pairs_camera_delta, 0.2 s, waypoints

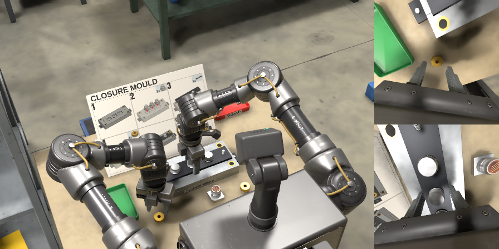R 17 136 1784, 3 69 72, 41 65 -64, 58. L -93 268 1654, 3 69 72, 97 15 -19, 46. Base. Camera 2299, -3 -69 -72

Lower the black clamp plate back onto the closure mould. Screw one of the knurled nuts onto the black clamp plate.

R: position x=+0 y=-2 z=-2 grip=-10 | L: position x=+0 y=+0 z=-1 | base forward=+0 left=+0 turn_left=+0.0
